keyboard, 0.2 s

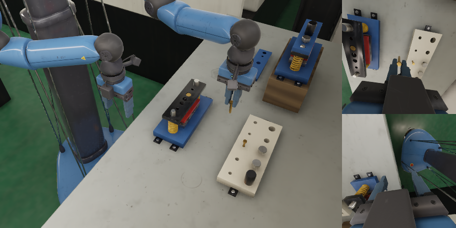R -159 690 675, 0 100 0, -87 0 50, 68. L 185 641 660, 1 100 0, 87 -1 -50, 13. Base. Camera 789, 0 73 69, 100 0 0

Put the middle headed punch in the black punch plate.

L> a40 r8 w16 x6
